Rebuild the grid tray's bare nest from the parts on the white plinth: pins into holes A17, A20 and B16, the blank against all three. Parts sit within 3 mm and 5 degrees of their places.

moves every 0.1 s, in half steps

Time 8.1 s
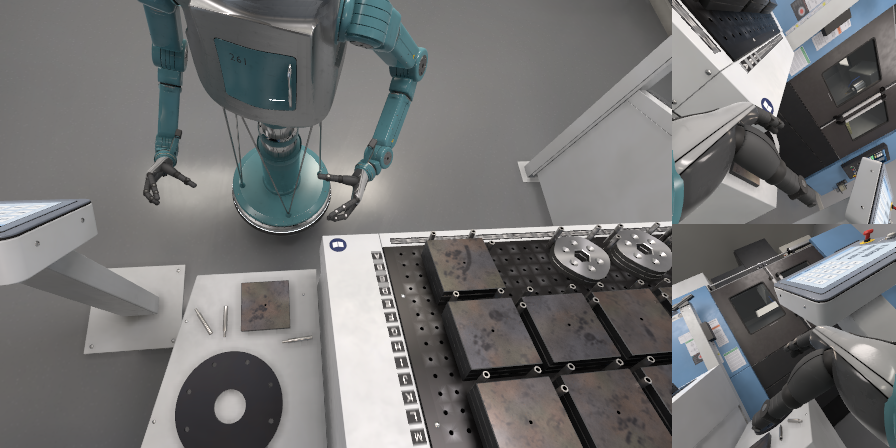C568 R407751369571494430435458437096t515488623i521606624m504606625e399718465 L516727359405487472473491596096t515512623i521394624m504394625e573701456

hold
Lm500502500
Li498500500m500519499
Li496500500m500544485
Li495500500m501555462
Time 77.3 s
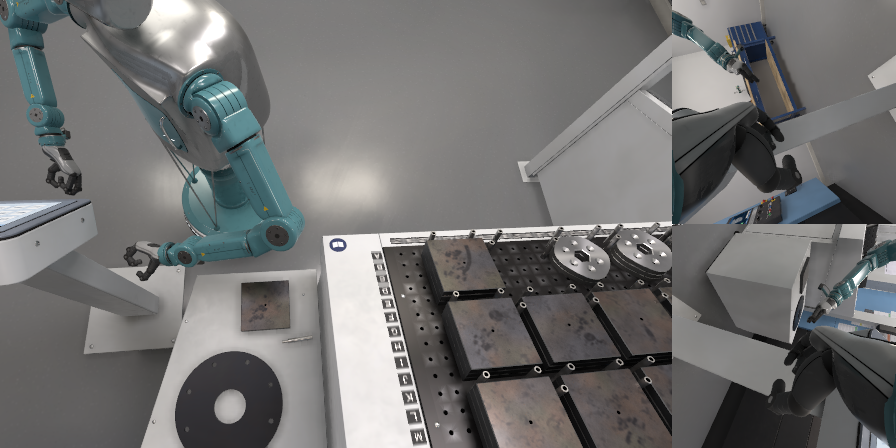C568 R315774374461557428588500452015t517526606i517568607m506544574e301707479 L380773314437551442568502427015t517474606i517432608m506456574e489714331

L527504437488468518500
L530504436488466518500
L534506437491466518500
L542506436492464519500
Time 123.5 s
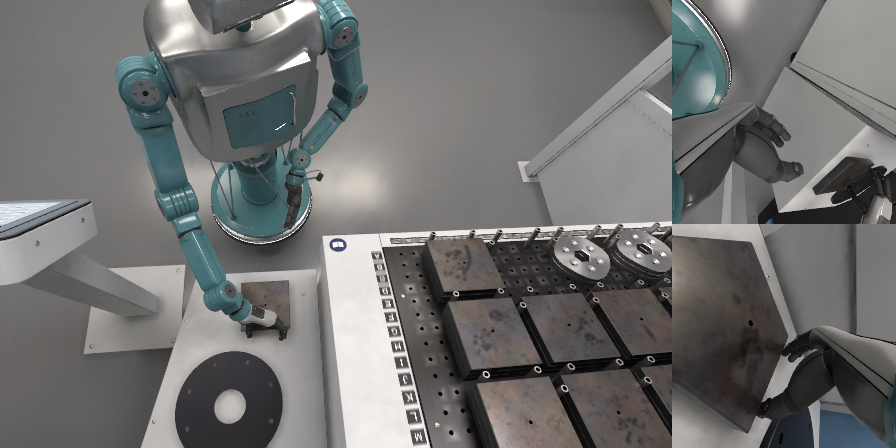C568 R476797274504587450600497502080t515499624i521595626m504594625e416732353 L489799367478500402500400500038t515480625i521427625m504427625e535740462

R495500540e469518530
R497502553e461520537
R496508569e463524550
R496510576t506500501e470526557
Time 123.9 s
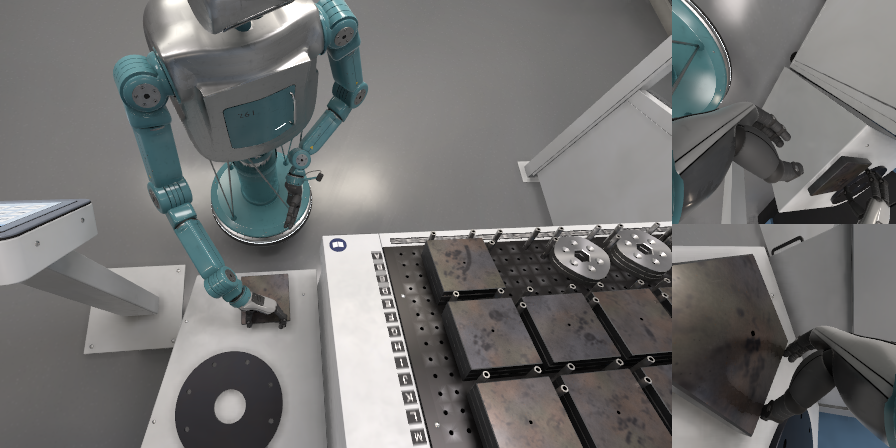C568 R475796284504586449600497502080t510499624i519595625m504594625e410736360 L489799367478500402500400500038t515480625i521427625m504427625e535740462

R495510573503498499500t507500501i503499500e474524557
R494508568t508500501i503499500
R496508557t508500501i503499500
R496506546t508500500i503499500
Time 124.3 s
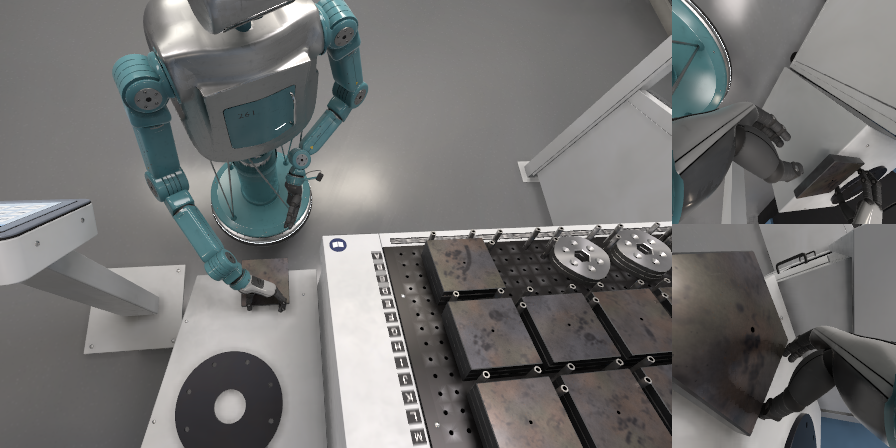C568 R474796294505586449600496502080t513499625i520594625m504594625e405740370 L489799367478500402500400500038t515480625i521427625m504427625e535740462

R499506535t507500500
R499506528t506500500
R499506523
R499506523e489500510
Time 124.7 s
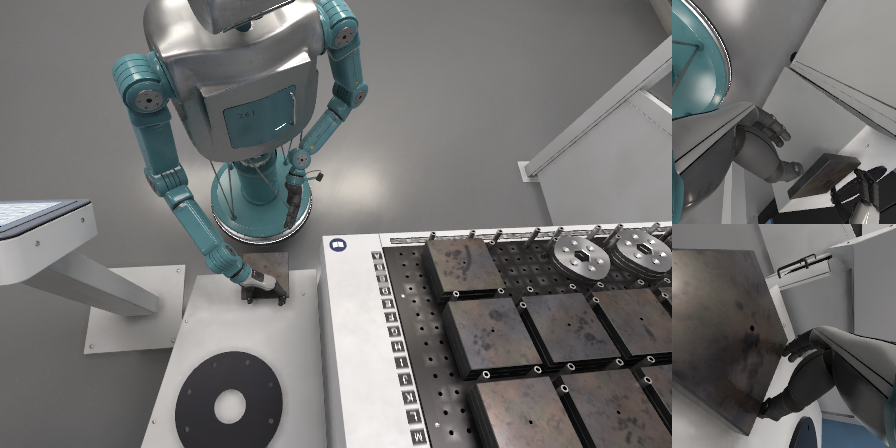C568 R474796300505586449600496502080t515499624i521594625m504594625e403741374 L489799367478500402500400500038t515480625i521427625m504427625e535740462

R500506519
R500502512t506498500i502503500m500503500
R499482502501498503500t505497500i502504500
R499464502499496504500t502502500i500497500m500497500
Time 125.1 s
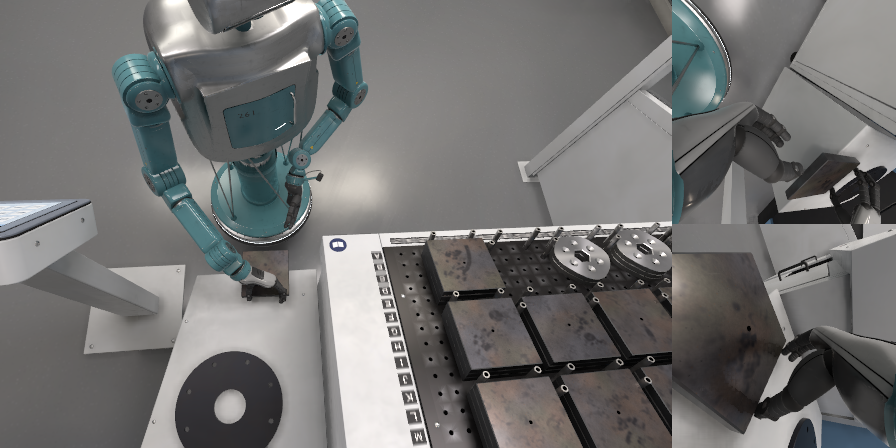C568 R474794301504586450600497504084t519497625i523596625m504596625e402741375 L489799367478500402500400500038t515480625i521427625m504427625e535740462

R494460513492492509500t498509500i499489500m500490500 L500500500
R489468528483486518500t496512500i498487500m500488500
R487480542480482523500t497511500i499488500m500488500
R486486546479480525500t499511500i500488500m500488500
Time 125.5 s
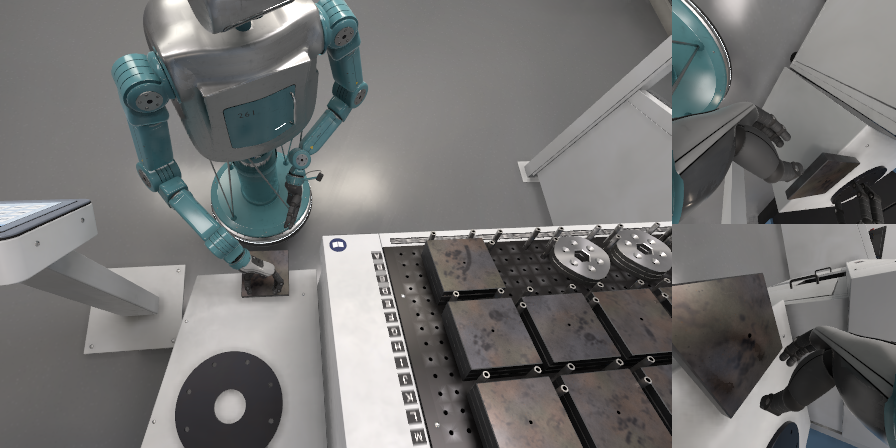C568 R471788307499580441598511513057t515510625i521581625m504582625e398741378 L489799367478500402500400500038t515480625i521427625m504427625e535740462

R485490548477480523500t500510500i500495500m500494500
R484490549476480525500t500508500i500495500m500495500
R484490549478478526500t500503500m500497500
R485490548478478526500t500499500i500499500m500499500e480498535
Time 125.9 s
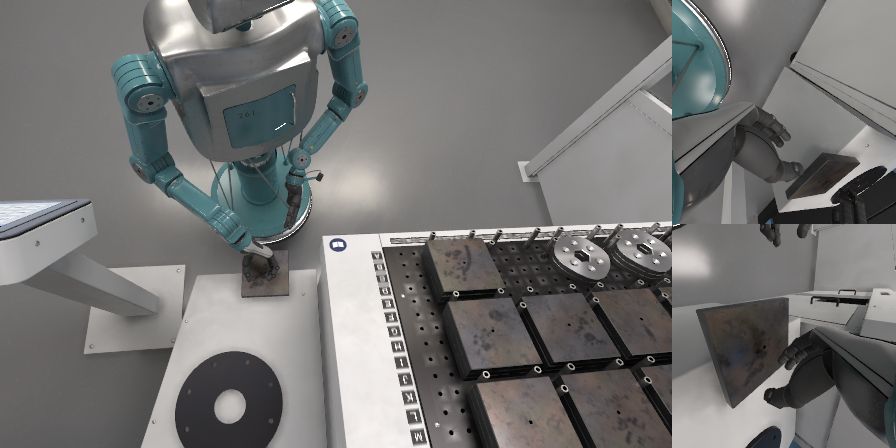C568 R468786316496571429593529523043t515518625i521575625m504576625e392741385 L489799367478500402500400500038t515480625i521427625m504427625e535740462

R484492547479480525500t500505499i500495499m500497499
R483492548479480525500t500502500i500499500m500499500
R483490548479480525500t500505499i500497500m500498500
R483490548476480525500t500499500i500502500m500500501
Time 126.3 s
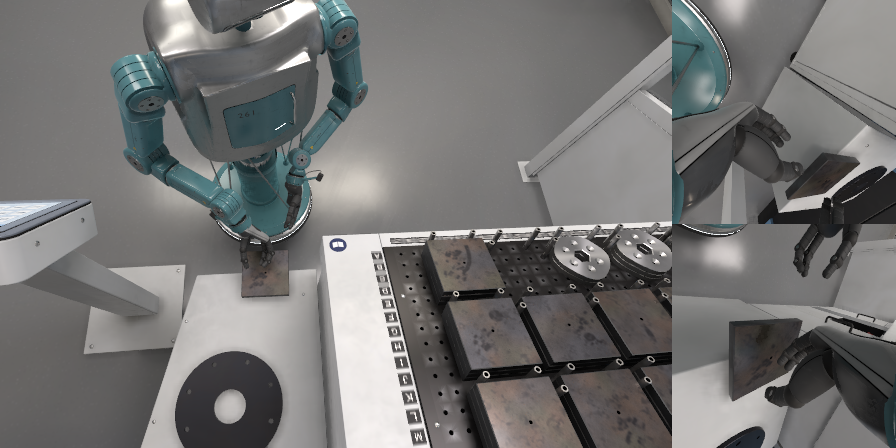C568 R464783326496556417580551531037t515521624i521573625m505574625e388740391 L489799367478500402500400500038t515480625i521427625m504427625e535740462

R484490547476480525500
R483492548478480526500i500502500
R484492547479480525500
R484494547479480525500
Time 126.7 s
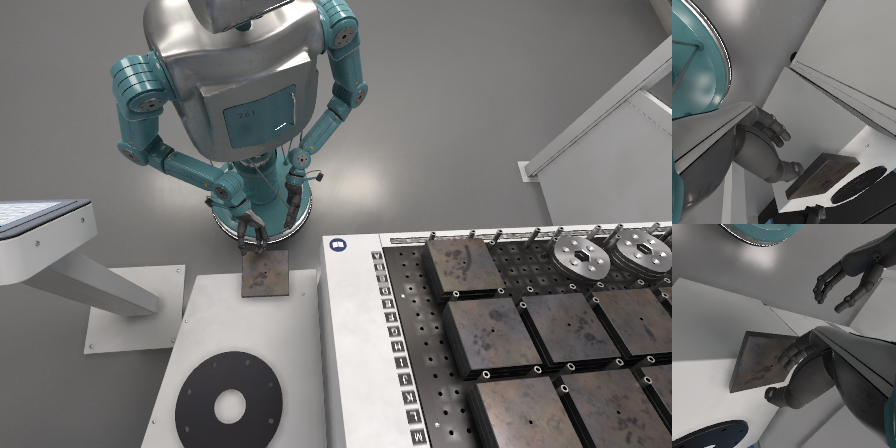C568 R461780336500542409565569532040t515519624i521575625m505574626e383738397 L489799367478500402500400500038t515480625i521427625m504427625e535740462

R484502540477480523500
R485510531476478525500
R487522523478478526500
R489530517478480526500
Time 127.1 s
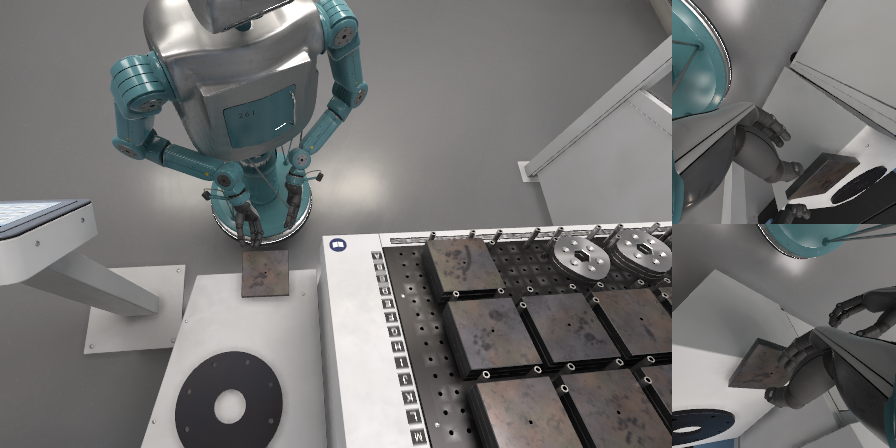C568 R458783342509527404546584528040t515519624i521575625m505574626e379736401 L489799367478500402500400500038t515480625i521427625m504427625e535740462

R488536514477480523500
R488538511477480523500 L499500497
R489538510479480525500 L497500483
R490538508479480525500 L495502468
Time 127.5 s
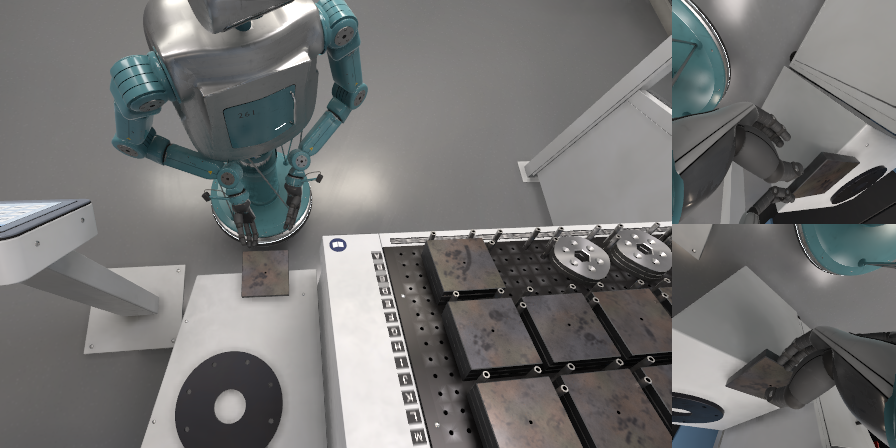C568 R456790344519514403527595519040t515519624i521575625m505574626e379736402 L489799365478500402500400500038t515480625i521427625m504427625e535740461

R490538508479480525500 L492502457
R489536510479478525500 L492500454
R489534510479480525500 L492500454
R490532508481482521500 L492502454
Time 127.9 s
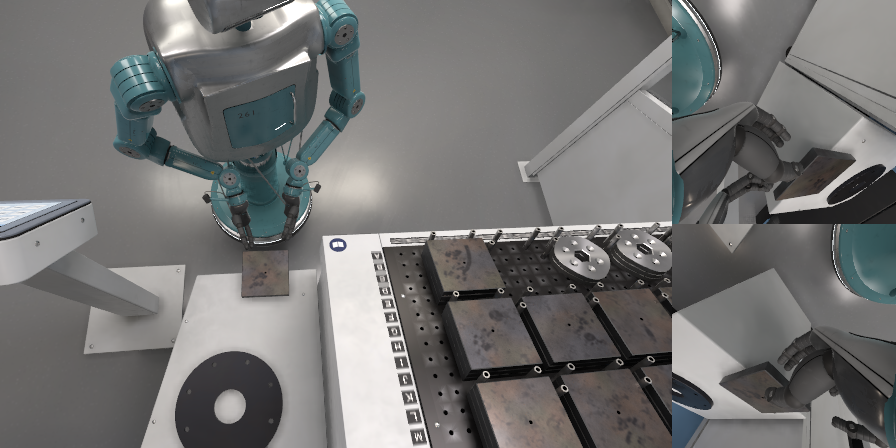C568 R455797346532503405508600506040t515519624i521575625m505574626e379736401 L487799355478500402500400500038t515480625i521427625m504427625e533741453

R491526506485486516500 L491502458
R495518504490490512500 L494500465
R496508502 L497500479
hold
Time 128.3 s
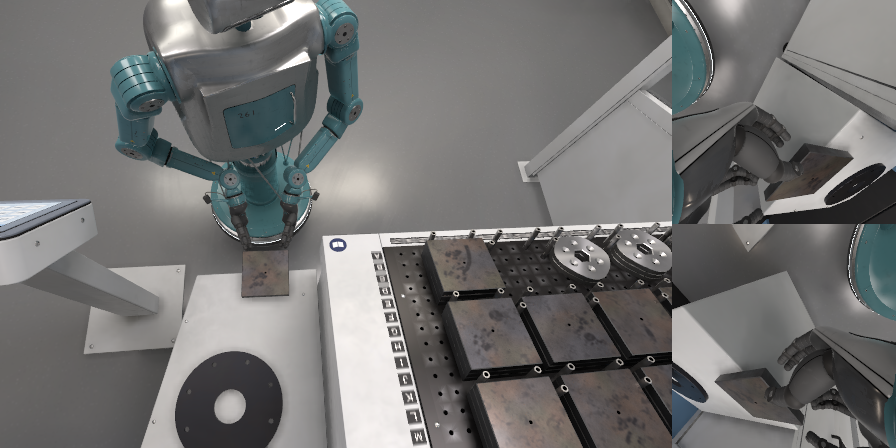C568 R454800347537500407500600500040t515519624i521575625m505574626e380737400 L486800349479500402500400500038t515480625i521427625m504427625e531742447

L498500499
hold
hold
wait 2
R507500483t500504500i500496500m500496499 L497500483t500497499
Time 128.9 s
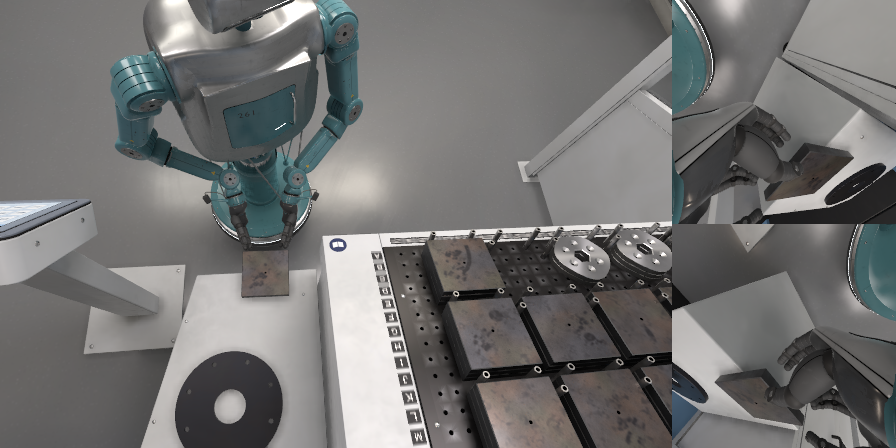C568 R454800347537500407500600500040t515519624i521575625m505574626e380737400 L486800349478500402500400500038t515480625i521427625m504427625e531742446

R515500467t501510499i500494500 L494500465t500491498i500504499m500502499
R520500455499502502500t500502500i500499500m500497500 L490500453500502500500t500498500i500502500m500502500
R518500454t500504500i500497500m500498500 L490500450t500495500i500503500
R518500454500502500500t499498500i500500501m499500500 L490500450500502500500t501488497i500507499m500504499
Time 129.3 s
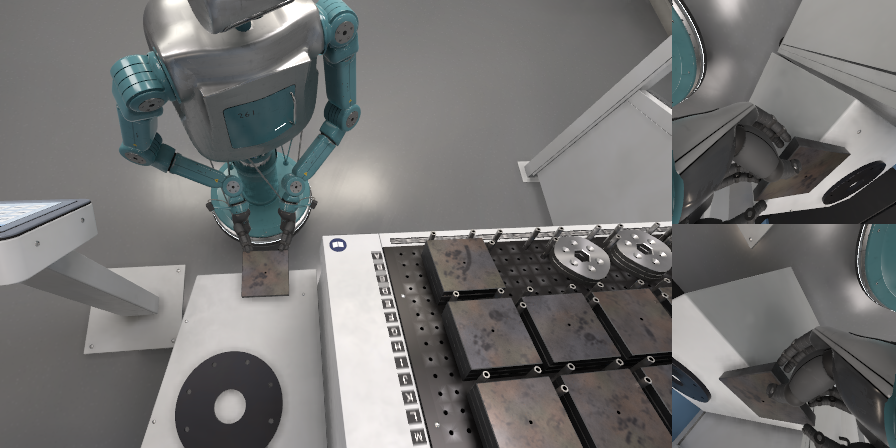C568 R457800339536500407500600499031t516525624i521571625m505570625e384738397 L484800341478500403500400500031t515475624i521429625m504428625e528741439

R520500455t499500500i500498500m500499500 L491500451500502500500t500499500i500500501m499500500
R516500460500502500500t500502500i500498500m500498500 L493500460t499504501i500500501m500501501
R513500470t500500501i500499499m500499500 L494502470t499509502m500500501
R508500477 L494500477t500505501
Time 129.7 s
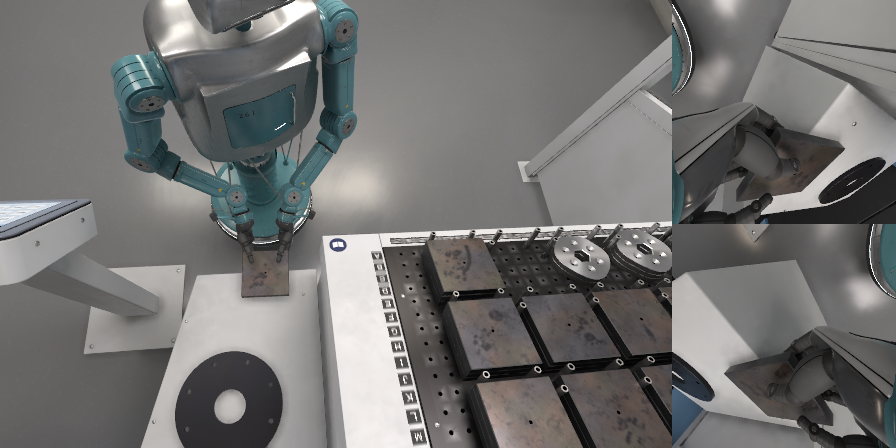C568 R460800331535499406500600499028t515526624i521569625m504569625e388740392 L483800333477499403500400501028t515473624i521431626m504429625e525740431

R507502483i500501500 L495500482t500502500
R504500491t500499500 L496500488
R502500497
hold
